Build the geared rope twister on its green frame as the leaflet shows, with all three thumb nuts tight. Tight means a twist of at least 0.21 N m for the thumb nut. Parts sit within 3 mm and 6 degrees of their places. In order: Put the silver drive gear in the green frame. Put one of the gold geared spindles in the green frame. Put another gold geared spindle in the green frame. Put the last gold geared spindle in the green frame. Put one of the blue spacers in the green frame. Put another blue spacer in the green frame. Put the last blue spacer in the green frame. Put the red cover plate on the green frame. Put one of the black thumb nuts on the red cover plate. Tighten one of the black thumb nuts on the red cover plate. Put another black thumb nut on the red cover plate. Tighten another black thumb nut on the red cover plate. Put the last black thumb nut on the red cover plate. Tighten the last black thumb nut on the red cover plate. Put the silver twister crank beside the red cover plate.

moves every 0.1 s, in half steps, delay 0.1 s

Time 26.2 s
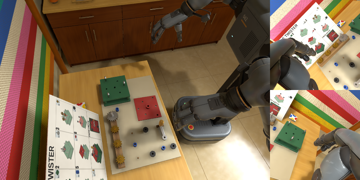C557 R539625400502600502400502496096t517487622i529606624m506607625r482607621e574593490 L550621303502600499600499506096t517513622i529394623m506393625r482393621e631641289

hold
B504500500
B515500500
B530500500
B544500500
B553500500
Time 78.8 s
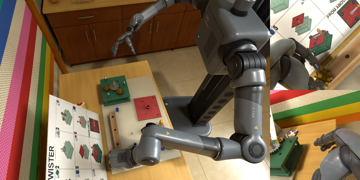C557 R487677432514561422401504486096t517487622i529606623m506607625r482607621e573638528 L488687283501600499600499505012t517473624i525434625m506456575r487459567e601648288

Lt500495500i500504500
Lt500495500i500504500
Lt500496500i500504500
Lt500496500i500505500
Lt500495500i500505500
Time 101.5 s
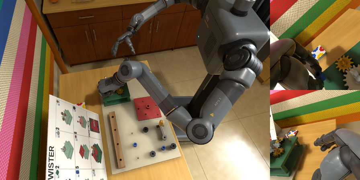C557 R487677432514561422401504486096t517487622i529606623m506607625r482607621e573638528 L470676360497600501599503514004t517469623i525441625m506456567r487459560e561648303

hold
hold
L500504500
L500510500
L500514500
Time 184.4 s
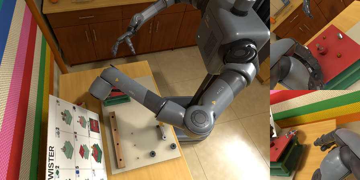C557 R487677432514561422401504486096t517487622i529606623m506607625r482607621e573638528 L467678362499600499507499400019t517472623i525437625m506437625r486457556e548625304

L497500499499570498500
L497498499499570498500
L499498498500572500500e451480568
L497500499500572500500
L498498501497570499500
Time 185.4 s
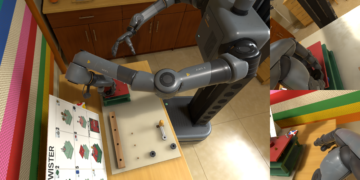C557 R487677432514561422401504486096t517487622i529606623m506607625r482607621e574638528 L467678363498600501410499457019t518472623i525436625m506437625r486457556e529621338

hold
hold
Lt499491498i500507498m500504498
L498500501t500497499i500502499m500502499
Lt501500500i500499500m500499500
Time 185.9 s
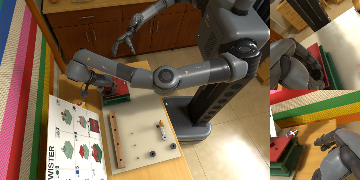C557 R487677432514561422401504486096t517487622i529606623m506607625r482607621e574638528 L467678363499600500408499460019t517472623i525436625m506436625r486457556e529621339

Lt501501500i500499500m500499500
Lt500502500i500499500m500498500
Lt500503500i500498500m500498500
Lt500506500i501494500m500494500r500501502
Li501492499m500493500r500501505
Lt499502500i501495499m500495500r500502508
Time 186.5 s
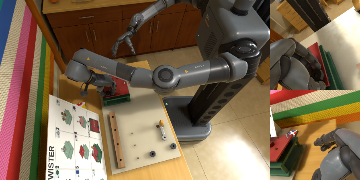C557 R487677432514561422401504486096t517487622i529606623m506607625r482607621e574638528 L467678363499600500408499460030t518477623i526430626m506431625r487458557e529621340

Li500499499
Lr500501505
Lm500501500r500500503
L500500500500494500500i500501500
L500502500501458502500e513504449
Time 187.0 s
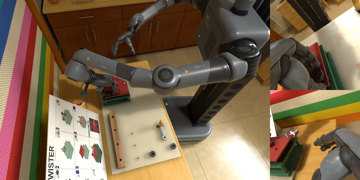C557 R487677432514561422401504486096t517487622i529606623m506607625r482607621e574638528 L467678363499600500408499460034t517478623i526428624m506428625r487460566e529621339

L502502499501418502500r500500501
L502500496500398500500
L501498497502394499500e558510389
L502498499503394501500
L501498502503394501500
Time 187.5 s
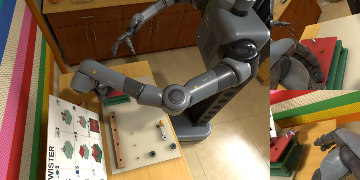C557 R487677432514561422401504486096t517487622i529606623m506607625r482607621e573638528 L467678362499600498464498407033t517478623i526428624m506429625r487460567e541624312

L501498502501394502500
L502498499501394502500e568476427
L503500501503402501500
L501498502503412501500
L500500504501416502500e534492474
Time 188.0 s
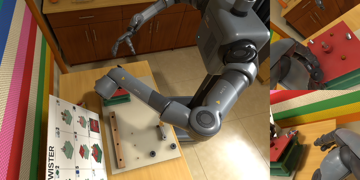C557 R487677432514561422401504486096t517487622i529606623m506607625r482607621e573638528 L468678361501600497555497416033t517478623i526428624m506429625r487460567e556619296

L500500504502416503500
L502500503502414503500
L501498502499408503500
L499500503498400501500
L497498502498394501500
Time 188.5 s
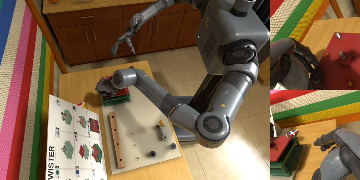C557 R487677432514561422401504486096t517487622i529606623m506607625r482607621e573638528 L469678361502600499599498483033t517478623i526428624m506429625r487460567e557624295

L498498501498394501500
L498498501498394501500
L498500501498394501500
L501500502498394501500
L501498502497402499500e448514579
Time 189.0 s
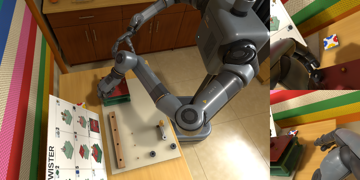C557 R487677432514561422401504486096t517487622i529606623m506607625r482607621e573638528 L470678362502600502569498573033t517478623i526428624m506429625r487460567e544635312

L501498502497438499500
hold
hold
Lt500498500i500502500m500503500
Lt500495500i500504500m500506500
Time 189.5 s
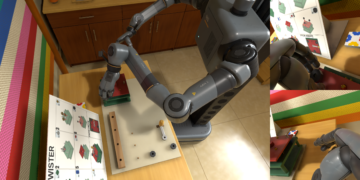C557 R487677432514561422401504486096t517487622i529606623m506607625r482607621e573638528 L470678363501600501537498593033t517478623i526428624m506429625r487460567e540635318

Li500504500
Lt500496500i500504500m500506500
Lt500496500i500504500m500506500
Lt500501500i500504500m500501499
Li500504500m500500499
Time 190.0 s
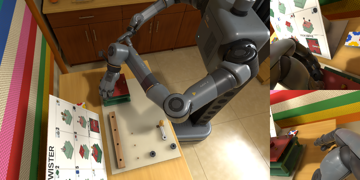C557 R487677432514561422401504486096t517487622i529606623m506607625r482607621e573638528 L470678363501600501538499593022t517473624i525434625m506436626r487460567e540635319

Lt500497500i500501500m500503499
Lt501491498i500502499m500506498r500500498
L501500502i500502499r500500497
Lt501491498i500504499m500506498
Lr500500497
L500500500500502500500m500506498r500500497
L500500500500516500500r500500497
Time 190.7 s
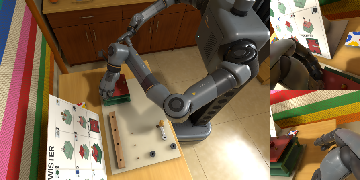C557 R487677432514561422401504486096t517487622i529606623m506607625r482607621e573638528 L470678363501600501538499593020t517472623i525435625m506437625r487460563e540635318

L500500500500534500500r500500497
L500500500500556500500e524480455
L500500500500572500500t500491498m500506498r500499497
L500500500500578500500t500490498i500504499
L500500500500580500500t500489497i500505498m500507497r500499498
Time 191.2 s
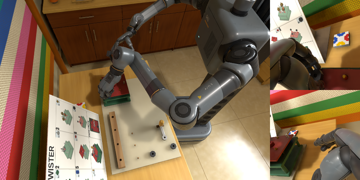C557 R487677432514561422401504486096t517487622i529606623m506607625r482607621e573638528 L470678362502600500575499566020t517472624i525436624m506437625r487459559e547630307

L500500500502582499500t501487496r500499498e545470447
L500500500502580499500m500508497
L500498500503580501500t501487497r500499499
L500498500503580501500
L500498500500580500500
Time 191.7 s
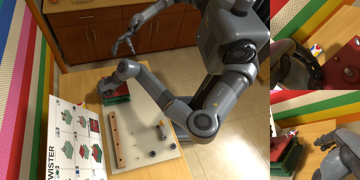C557 R487677432514561422401504486096t517487622i529606623m506607625r482607621e573638528 L469678361502600499600498496019t517472623i525436624m506437625r486458556e558623295

L500498500500580500500e511468488
L500500500502580499500
L499500498502580499500
L499500498500580500500
L500500500500582500500
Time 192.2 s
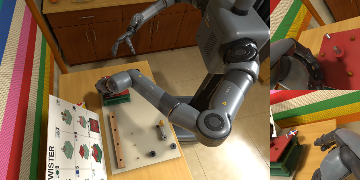C557 R487677432514561422401504486096t517487622i529606623m506607625r482607621e574638528 L468678361501600498571498429019t517472623i525435624m506437625r486457556e557617295

L500500500500582500500
L498500501500582500500
L498500501500582500500
L500500500499582498500
L500500500499582498500t499488496
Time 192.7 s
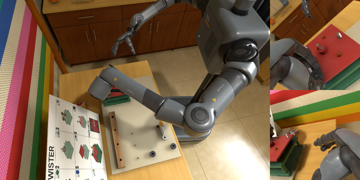C557 R487677432514561422401504486096t517487622i529606623m506607625r482607621e574638528 L467678362498600499503499400019t518472624i525435624m506438625r486457556e545622306

L498500501499582498500
L500500500497582499500
L500500500497582499500
L500500500497582499500
L501498502497578499500
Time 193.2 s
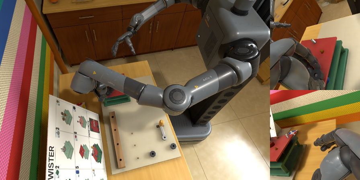C557 R487677432514561422401504486096t517487622i529606623m506607625r482607621e574638528 L467678363498600501434499425019t518471623i525435624m506438625r486457556e532622328

L501498502497564499500
L500498500496548498500
L500498500496526500500t498488497
L501498502496510500500
hold
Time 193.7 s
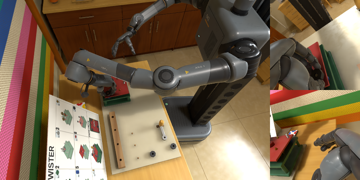C557 R487677432514561422401504486096t517487622i529606623m506607625r482607621e574638528 L467678363498600501408499460019t517471623i525435624m506438625r486457556e529621339

hold
Lt499491498i500504499m500505498
L500500500t500497500i500501500m500502500
Lt500501500i500499500m500499500
Lt500501500i500499500m500499500
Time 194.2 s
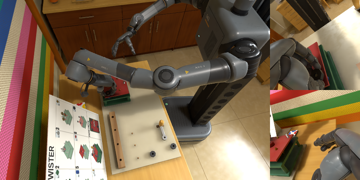C557 R487677432514561422401504486096t517487622i529606623m506607625r482607621e574638528 L467678363498600501408499461021t517472624i525434624m506437625r486457556e529621339

Lt500502500i500498500m500498500
Lt500502500i500498500m500498500
Lt500505500i500495500m500494500r500501502
Li501495500m500493500r500501505
Lt500503500r500503506
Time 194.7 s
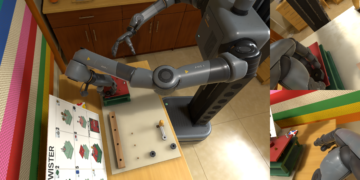C557 R487677432514561422401504486096t517487622i529606623m506607625r482607621e574638528 L467678364498600500408498461031t517477624i526429624m506431625r487458558e529621339

Li500500501r500502506
Li500501500r500501505
Li500501500r500500504
L500500500500492500500e501494490
L500500500500456500500
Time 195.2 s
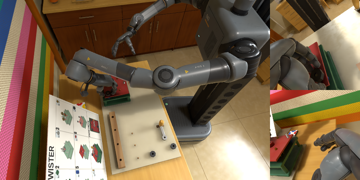C557 R487677432514561422401504486096t517487622i529606623m506607625r482607621e574638528 L467678364498600500409498459033t517478623i526429624m506428625r487460566e529620339

L500500500500418500500
L502498496503398501500e545512387
L502498496503394501500
L502498499503394501500
L500498500501394502500e571496402
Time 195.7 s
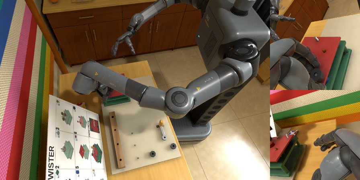C557 R487677432514561422401504486096t517487622i529606623m506607625r482607621e573638528 L467679362499600498474498404033t517478623i526429624m506428625r487460566e541623312

L500498500501394502500
L502498499503396501500
L502500499503404501500e554472447
L501500502501414502500
L502500503501418502500e534490474
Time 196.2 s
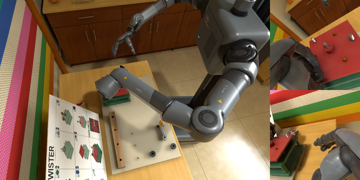C557 R487677432514561422401504486096t517487622i529606623m506607625r482607621e573639528 L468679360501600497560497420033t517478623i526429624m506428625r487460566e556617296

L500498504502418503500
L501500502502416503500
L501498502501408502500
L499498503498400501500
L497498502498394501500
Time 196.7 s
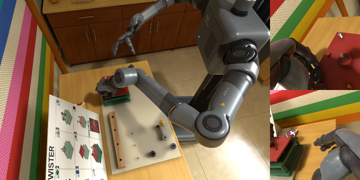C557 R487677432514561422401504486096t517487622i529606623m506607625r482607621e573638528 L470679361503600499600497491033t517478623i526429624m506428625r487460566e557622295

L497498502499394503500
L497498499498394501500
L500498500498394501500e440530570
L500498500498394501500
L501498502497398499500e446518580
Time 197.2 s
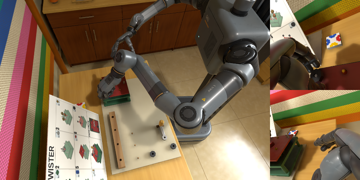C557 R487677432514561422401504486096t517487622i529606623m506607625r482607621e573638528 L470678362501600502563498578033t517478623i526429624m506428625r487460566e544632311

L501498502496434498500
L501498502497474499500
hold
Lt500498500i500502500m500503499
Lt500495500i500504500m500506499
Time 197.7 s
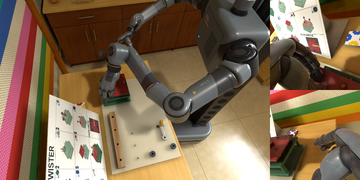C557 R487677432514561422401504486096t517487622i529606623m506607625r482607621e574638528 L470678363501600502537498593033t517478623i526429624m506429625r487460566e540633318

L498500501i500504500
Lt500496500i500504500m500505500
Lt500496500i500504500m500504500
Li500504500m500499500
Lt500501500i500499500m500501500
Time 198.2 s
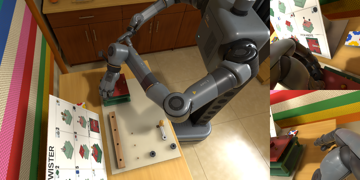C557 R487677432514561422401504486096t517487622i529606623m506607625r482607621e573638528 L470678363501600501537498593022t517473624i525434625m506434624r487460566e540633318

Lt500496499i500501499m500502499
Lt500491498i500504499m500505499r500500497
Lt500492498m500504499
Lt501492498r500500497
Lr500500497
L500500500500502500500t501491498i500505499m500505499r500500497
L500500500500516500500m500505498r500500497
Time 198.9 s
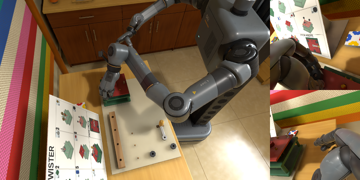C557 R487677432514561422401504486096t517487622i529606623m506607625r482607621e574638528 L470678363501600501537498593020t517471623i525435625m506435625r487460562e540633318

L500500500500532500500r500500497e511486472
L500500500500554500500t501490498m500505498
L499500498500572500500r500499498
L499500498500578500500t501489497i500505498
L500500500500580500500t501487496i500505498m500506498r500499499e545472444
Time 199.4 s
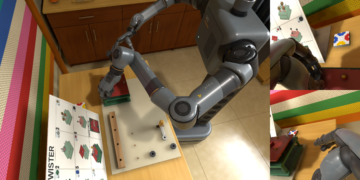C557 R487677432514561422401504486096t517487622i529606623m506607625r482607621e573638528 L470678362502600500574499567020t517472624i525436625m506436624r487459558e546629307

L500500500500582500500r500499499
L499500498503582501500r500499499
L499500498503580501500t500488497i500506499r500499499
L499500498501580502500
L499500498500580500500e524468478
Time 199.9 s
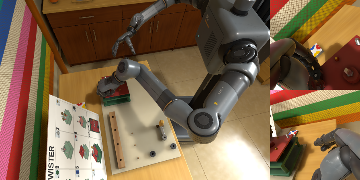C557 R487677432514561422401504486096t517487622i529606623m506607625r482607621e574638528 L470678361502600499600498498019t517471623i525435624m506436624r487458557e557622295

L499500498502580499500
L497500499502580499500
L497500499502580499500
L497500499502580499500
L497500499500580500500
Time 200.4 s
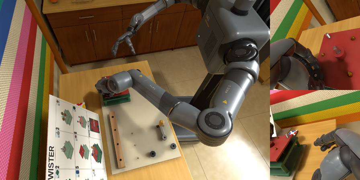C557 R487677432514561422401504486096t517487622i529606623m506607625r482607621e574638528 L468678361501600498572498430019t517471623i525436624m506436624r487458557e557615295

L497500499500582500500
L498498501502582499500
L498498501501582497500
L498498501501582497500
L498498501501582497500
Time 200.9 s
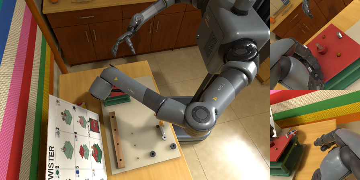C557 R487677432514561422401504486096t517487622i529606623m506607625r482607621e574638528 L467678361499600498504498400019t517471623i525436625m506436624r487458557e545621306

L498500501500582500500
L498500501500580500500
L498498501499580498500e448490587
L499500503499582498500
L499500503497580499500
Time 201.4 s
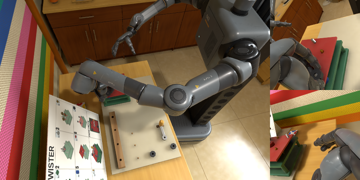C557 R487677432514561422401504486096t517487622i529606623m506607625r482607621e573639528 L467678362498600500435499424019t518471623i525435625m506436624r487458557e532621327

L501498502497566499500
L501498502499550498500
L501498502499528498500
hold
hold
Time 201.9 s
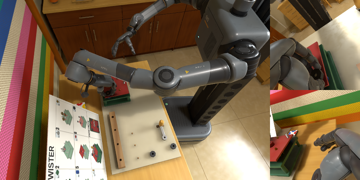C557 R487677432514561422401504486096t517487622i529606623m506607625r482607621e573638528 L467678363498600501408499460019t518471623i525435625m506436624r487458557e529620338

L501500502t499491497i500505498m500505498
L501502502t500496499i500502499m500502499
Lt500501500i500499500m500499500
L501500502500494500500t500501500i500498500
L500500500500458500500t500501500i500498500m500498500e511498458
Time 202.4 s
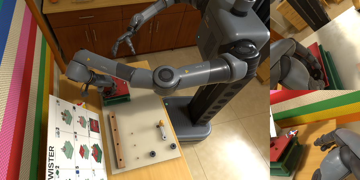C557 R487677432514561422401504486096t517487622i529606623m506607625r482607621e573638528 L467678363498600500408499460021t518473623i525434624m506435624r487458557e529620338

L500502500500418500500t500502500i500497500m500497500
L501500497500398500500t500504500i500495500m500494500r500500501
L501498497502394499500t500505500r500501505e557506387
L502498499503394501500t499504500
L503498501501394502500t499501500r500501505
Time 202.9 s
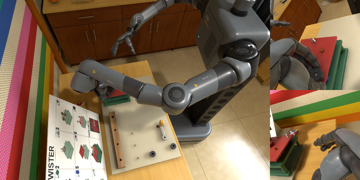C557 R487677432514561422401504486096t517487622i529606623m506607625r482607621e573639528 L467679362499600498464498407032t517477623i526429624m506429624r487459559e540621312

L500498500501394502500r500501505
L502498499503396501500r500501505e566472431
L502500499503404501500
L500500500501412502500
L501500502501418502500
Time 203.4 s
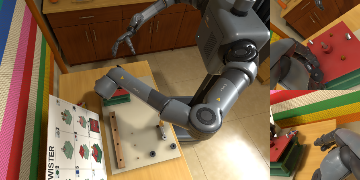C557 R487677432514561422401504486096t517487622i529606623m506607625r482607621e573638528 L468679361501600497554497416033t517478623i526428624m506429624r487460566e555615296

L501498502501422502500e523504484
L501498502501422502500
L500500500499414503500
L498500501499404503500
L499500503499396503500
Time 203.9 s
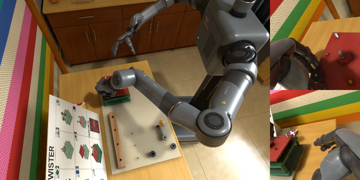C557 R487677432514561422401504486096t517487622i529606623m506607625r482607621e573639528 L469679361502600499597498478033t517478623i526428624m506429624r487460566e557620295

L498500501498394501500
L498500501498394501500
L498500501498394501500
L500498500497394499500e442526578
L500500500499396498500e445516581
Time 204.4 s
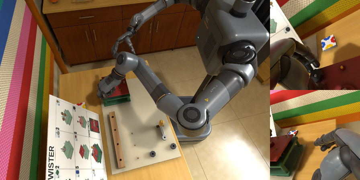C557 R487677432514561422401504486096t517487622i529606623m506607625r482607621e573638528 L470679362501600502573498569033t517478623i526428624m506429624r487460566e544629310

L501500502497426499500
L503502501496468498500
hold
Lt500499500m500501500
Lt500495500i500504500m500505500
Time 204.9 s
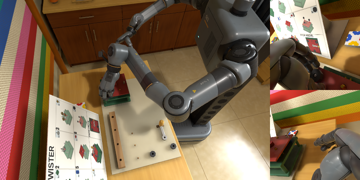C557 R487677432514561422401504486096t517487622i529606623m506607625r482607621e573638528 L470679363501600501537499593033t517478623i526428624m506429624r487460566e539631318

L499500503500500500500
Lt500496500i500504500m500505500
Lt500496500i500504500m500505500
Li500504500m500502500
Lt500501500i500504500m500499500
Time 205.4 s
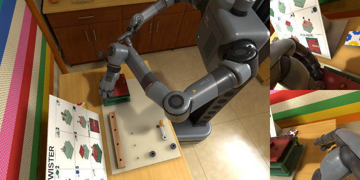C557 R487677432514561422401504486096t517487622i529606623m506607625r482607621e573638528 L470679363501600501537499593022t517473624i525433624m506434625r487460566e539631318

Li500504500
Lt501495499i500501500m500504499
L502500499t501489498i500504499m500507498r500500497
Lt501491498i500503499m500505499
Lr500500497
Lt500491497i500504498m500505498r500500497
L500500500500510500500t500489498m500506498r500500497e504490491
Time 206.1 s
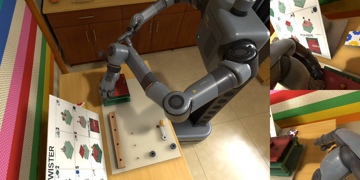C557 R487677432514561422401504486096t517487622i529606623m506607625r482607621e573638528 L470679363501600501537499593020t517472623i525435625m506435625r487460563e539631318

L500500500500526500500i500505499r500500497
L500498500500544500500t501490498r500500497
L499500498500558500500t501489497
L499500498500566500500r500499498
L501500497503570501500t501487496i500505498m500507497r500499498e540476447
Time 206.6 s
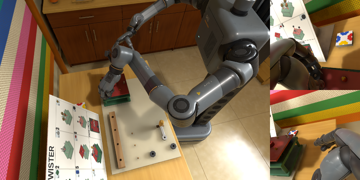C557 R487677432514561422401504486096t517487622i529606623m506607625r482607621e574638528 L470679362502600500568499573020t517472624i525436624m506436625r487460559e544627309

L499500498503570501500t501485496i500506498
L499500498500570500500m500507497r500499499
L499498498500570500500
L499498498501570502500r500499499
L499498498503570501500r500499499e531476471
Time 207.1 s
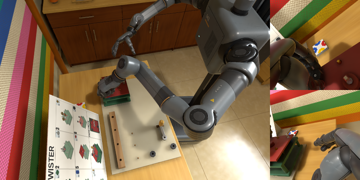C557 R487677432514561422401504486096t517487622i529606623m506607625r482607621e574638528 L470679361502600499599498517019t517472624i525436624m506436624r487458557e555621297

L499498498502570499500
L499498498500560500500
L497498499501544502500
L497498499503526501500
hold
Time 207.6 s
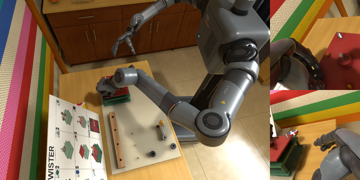C557 R487677432514561422401504486096t517487622i529606623m506607625r482607621e574638528 L469679361501600498594499465019t517472624i525436624m506436624r486457556e558617294

hold
L497498499500510500500
L497498499500524500500
L499500498500538500500t500484495
L499500498500548500500
